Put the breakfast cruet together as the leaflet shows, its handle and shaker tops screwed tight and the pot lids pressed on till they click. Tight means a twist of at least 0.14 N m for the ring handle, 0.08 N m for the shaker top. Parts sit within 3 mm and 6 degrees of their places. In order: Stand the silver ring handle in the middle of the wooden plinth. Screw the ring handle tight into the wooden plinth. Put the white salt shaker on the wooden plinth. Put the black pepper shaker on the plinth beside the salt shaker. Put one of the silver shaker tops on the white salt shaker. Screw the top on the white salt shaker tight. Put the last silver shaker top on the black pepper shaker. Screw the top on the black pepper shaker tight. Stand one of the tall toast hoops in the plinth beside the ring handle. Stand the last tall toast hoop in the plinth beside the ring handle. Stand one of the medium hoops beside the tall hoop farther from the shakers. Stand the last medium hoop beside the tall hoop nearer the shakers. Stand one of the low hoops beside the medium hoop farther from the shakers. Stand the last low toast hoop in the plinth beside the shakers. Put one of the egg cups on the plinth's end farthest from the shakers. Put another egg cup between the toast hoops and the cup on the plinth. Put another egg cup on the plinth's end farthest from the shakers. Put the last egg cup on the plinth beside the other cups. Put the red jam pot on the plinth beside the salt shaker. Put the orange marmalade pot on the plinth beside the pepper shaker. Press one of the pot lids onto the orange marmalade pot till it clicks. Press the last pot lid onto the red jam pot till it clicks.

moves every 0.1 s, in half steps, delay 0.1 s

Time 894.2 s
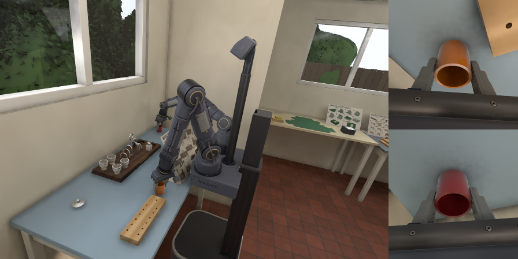C522 R439676663482598510454500411048e511583622 L473676462483597519426500433050e502543446

R502496499 L503498501
R502486499e497492499 L503488501e500488504
R502470499e497474499 L502472499e499472503
R502454499e500462500 L502456499e502458504
R502448499e500456500 L502448499e506450509
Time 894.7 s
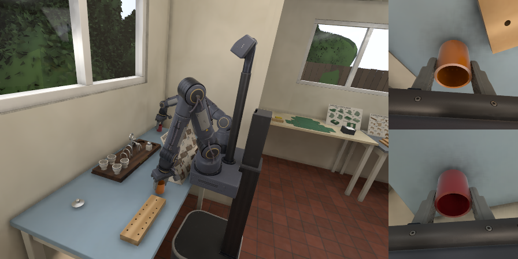C522 R439673663482598510454500411048e511580622 L473673463483597519426500433050e502540446

R502450499e499458498 L502450499e504452509
R502458499e497462499 L502458499e498460501
R502474499e496472502 L502474499e487474488
R502490499
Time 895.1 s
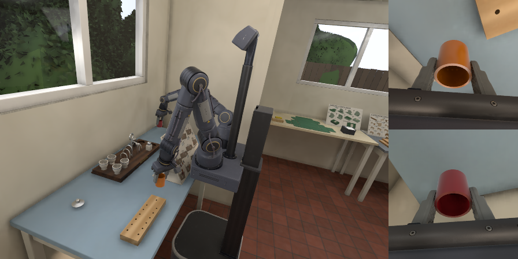C522 R439662663482598510454500411048e511570622 L473662462483597519426500433050e503530447

hold
hold
hold
hold
